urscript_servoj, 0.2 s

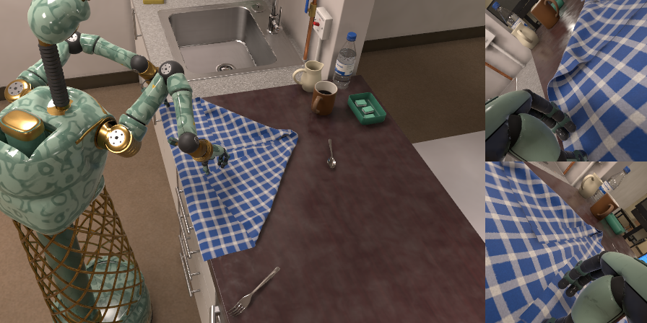R joints 127 5 -94 139 -83 85 51, 221 -397 35, 2 -1 -100, 94 -34 3, 38, tips 12 14 105, 18 65 106, 4 65 106. L joints 112 -1 69 83 87 44 -131, 426 -112 13, 1 -1 -100, -74 68 -2, 22, tips 13 -22 104, 18 -57 106, 4 -57 105. Torso joints 683. Camera -709 -927 1173, 63 30 -72, 48 -88 5
servoj([2.2131, 0.0942, -1.6364, 2.4313, -1.4399, 1.4916, 0.8817]) # right
rq_move(135) # right
set_thumb([0.012, 0.014, 0.105]) # right
set_index([0.018, 0.065, 0.106]) # right
set_middle([0.004, 0.065, 0.106]) # right
servoj([1.9581, -0.0131, 1.2063, 1.4416, 1.5138, 0.7670, -2.2913]) # left
rq_move(184) # left
set_thumb([0.013, -0.022, 0.104]) # left
set_index([0.018, -0.057, 0.106]) # left
set_middle([0.004, -0.057, 0.105]) # left
set_torso([0.683])

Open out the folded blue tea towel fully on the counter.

servoj([2.2081, 0.1020, -1.6243, 2.4332, -1.4277, 1.4886, 0.8730]) # right
set_thumb([0.013, 0.014, 0.104]) # right
set_index([0.019, 0.065, 0.106]) # right
servoj([1.9575, -0.0137, 1.2061, 1.4407, 1.5139, 0.7669, -2.2917]) # left
rq_move(183) # left
set_thumb([0.012, -0.022, 0.104]) # left
